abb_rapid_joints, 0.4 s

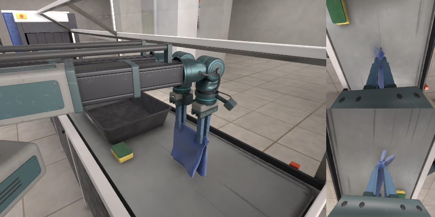R joints 56 102 97 0 -90 -101, 391 -668 174, 0 0 -100, -71 71 -1, 13. L joints -61 231 237 0 -90 -74, 474 -592 174, 0 -1 -100, 71 -71 1, 10. Torso joints 674. Camera -139 -611 529, 90 13 -42, 13 -99 -1
T_ROB_R: MoveAbsJ [55.6,102.4,97.5,0.1,-89.5,-100.6], vmax, fine, tool0;
T_ROB_R: g_MoveTo 13.4;
T_ROB_L: MoveAbsJ [-60.9,230.7,237.3,0.2,-89.5,-74.1], vmax, fine, tool0;
T_ROB_L: g_MoveTo 10.0;
Set_torso [674.0];

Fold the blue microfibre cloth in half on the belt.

T_ROB_R: MoveAbsJ [55.7,98.1,93.1,0.0,-89.8,-100.7], vmax, fine, tool0;
T_ROB_R: g_MoveTo 8.9;
T_ROB_L: MoveAbsJ [-61.1,225.7,232.3,0.1,-89.5,-73.8], vmax, fine, tool0;
T_ROB_L: g_MoveTo 7.3;
